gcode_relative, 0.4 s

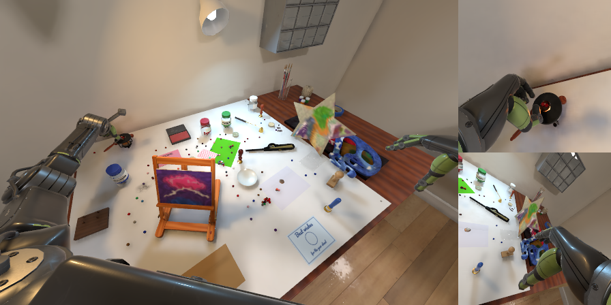R 421 -405 267, 17 2 -98, 97 18 18, 96, tips 15 -12 123, 21 106 124, 4 106 125, -13 107 122, -28 104 102. L 576 677 70, 22 7 -97, -52 -84 -18, 7, tips 18 -31 107, 18 -63 108, 6 -43 74, -10 -40 66, -22 -39 60. Base. Head 10 48. Camera 100 14 592, 66 12 -74, 17 -98 0

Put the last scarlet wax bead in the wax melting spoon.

T1 G91 G1 X-0.4 Y0.3 Z0.3
T2 G91 G1 X-54.8 Y46.5 Z5.0 A2.9 B4.0 C-7.9 S7.5
